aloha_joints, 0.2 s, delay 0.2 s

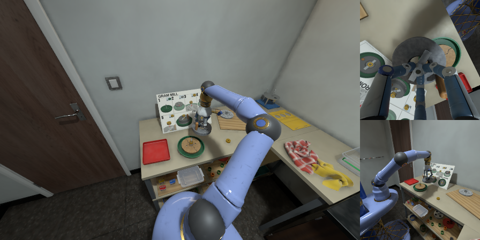R joints -102 -52 -99 84 -51 87 -99, 474 -279 163, 0 0 -100, -17 98 0, 16, tips 0 -19 144, 11 8 143, -13 9 144. Torso joints 488. Base. Camera 17 112 683, 69 -35 -64, -45 -89 0
[-1.775, -0.911, -1.730, 1.459, -0.894, 1.517, -1.728, 0.11, 0.000, -0.019, 0.144, 0.011, 0.008, 0.143, -0.013, 0.009, 0.144, 0.488, 0.000, 0.000, 0.000]

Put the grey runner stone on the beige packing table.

[-1.867, -0.973, -1.828, 1.201, -0.927, 1.581, -1.699, 0.01, 0.000, 0.007, 0.128, -0.009, -0.008, 0.127, 0.009, -0.012, 0.124, 0.488, 0.000, 0.000, 0.000]
